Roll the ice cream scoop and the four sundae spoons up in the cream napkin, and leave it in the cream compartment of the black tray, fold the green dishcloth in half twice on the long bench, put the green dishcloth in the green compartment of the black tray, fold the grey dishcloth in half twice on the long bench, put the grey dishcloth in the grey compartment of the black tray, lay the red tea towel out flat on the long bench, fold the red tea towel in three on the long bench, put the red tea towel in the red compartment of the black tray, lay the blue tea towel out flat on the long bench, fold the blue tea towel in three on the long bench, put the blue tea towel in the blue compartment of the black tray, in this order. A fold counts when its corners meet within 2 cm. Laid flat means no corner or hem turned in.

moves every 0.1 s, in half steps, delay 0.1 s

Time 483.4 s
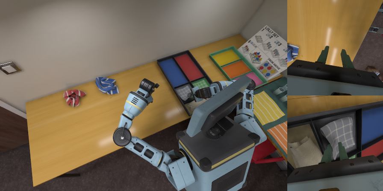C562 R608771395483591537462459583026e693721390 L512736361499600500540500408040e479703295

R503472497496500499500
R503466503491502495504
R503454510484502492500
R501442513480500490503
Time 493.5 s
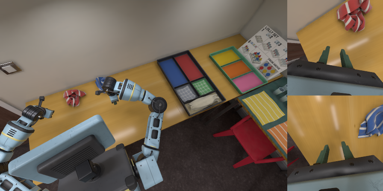C562 R458738364500600500460500592040e529703341 L347748348486589543594525478035e327711253

L505526553525480480500
L506526552523482479494
L505524553523482479500
L505524553525480480493
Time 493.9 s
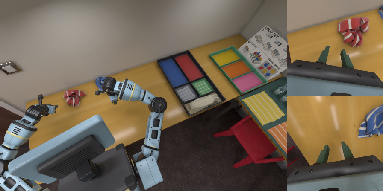C562 R458738364500600500460500592040e529703341 L347753360492582557599512496038e327718256

L508526552525480480500
L508524550523482479500
L507518543519484484500
L505514532513488488500
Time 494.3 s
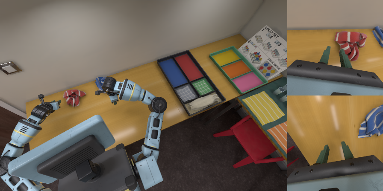C562 R458738364500600500460500592040e529703341 L349758371495572570599496511031e329725259

L502508516508494495500
hold
hold
L499504504500504504503
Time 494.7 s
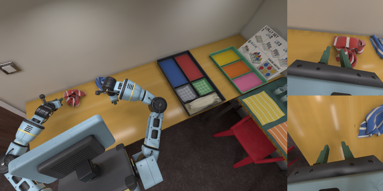C562 R458738364500600500460500592040e529703341 L349760376495567574598490516031e330728261

L499510508499506508496e505494508
L498518512499510514500
L496518516501512520494
L497522518500514522500
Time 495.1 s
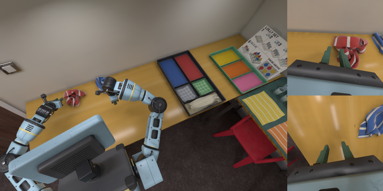C562 R458738364500600500460500592040e529704341 L349762377494567574599496512027e331727262

L498522521501514520500
L496522520501514520500
L497522518501512520500
L496520520501508513500
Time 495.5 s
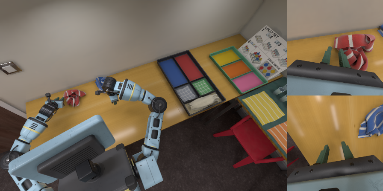C562 R458738364500600500460500592040e529704341 L348767382492565575599511501024e333729265

L496522522500504504503
L498522523
L496520522
L498518523500500500495
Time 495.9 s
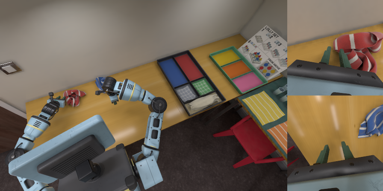C562 R458738364500600500460500592040e529704341 L348772386491565576599517497027e337731269

L500520522
L502516518
L499510513
L500504506
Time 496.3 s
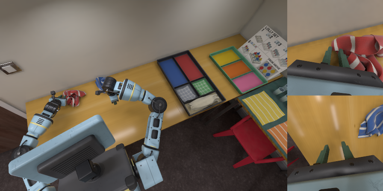C562 R458738364500600500460500592040e529704341 L347776391491565576599517497022e341733273

L499502502
hold
hold
L500500496501502503500
L497496490503506503504
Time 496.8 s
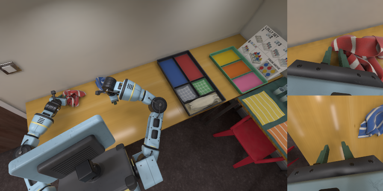C562 R458738364500600500460500592040e529704341 L347776392491565576599517497022e342734274

L497494486506510502500
L498492482507514503500
L502492477507516505500
L502494477507516505500
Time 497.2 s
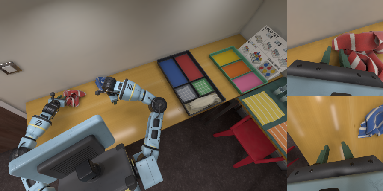C562 R458738364500600500460500592040e529704341 L347775389495562579598520491026e337734269

L500500478505510504500
L497508480502504501503
L496508483500502500503
L497506490500500500496
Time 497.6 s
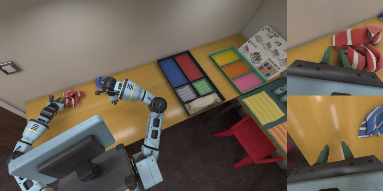C562 R458738364500600500460500592040e529704341 L347775384499559581596523485028e333735264

L498504495500500500500
hold
L500500500
hold
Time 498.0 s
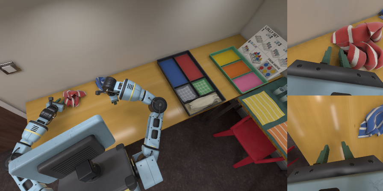C562 R458738364500600500460500592040e529704341 L346776382500559581596523484024e332735262

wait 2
L500498500500504506503e500488500
L498496499498510512496
L497492501497516518500
L495492502495520524494
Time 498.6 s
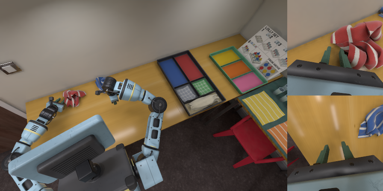C562 R458738364500600500460500592040e529703341 L346775382500559581594527481023e332733263

L493488502494522526500
L491488501494522526497
L493490502496522526500
L494490500496522526500
